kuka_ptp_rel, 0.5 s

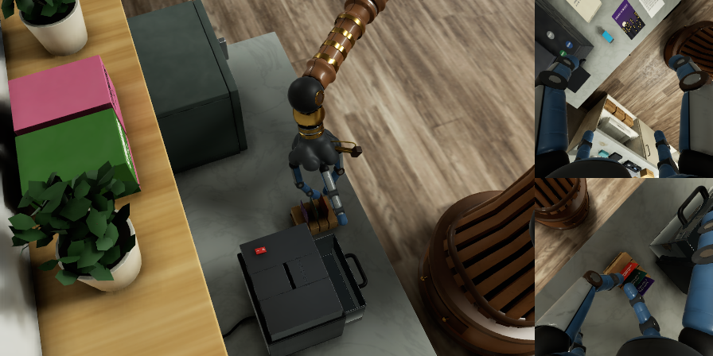R joints 50 62 -95 86 81 -69 35, 711 -174 109, 0 39 -92, 100 0 0, 7, tips 0 -14 179, 146 0 157, 0 13 179, -146 0 158. L joints -2 87 77 93 -87 -103 0, 576 669 435, 0 0 -100, 0 -100 0, 195, tips 0 110 179, 110 0 179, 0 -110 179, -110 0 179. Torso joints 530. Camera 994 434 1317, -12 -49 -86, -94 33 -6

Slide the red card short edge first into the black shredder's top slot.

R: PTP_REL {A1 -0.58, A2 -0.72, A3 -0.32, A4 -0.87, A5 -0.55, A6 0.67, A7 -0.20}
R: GRIP(6.7)
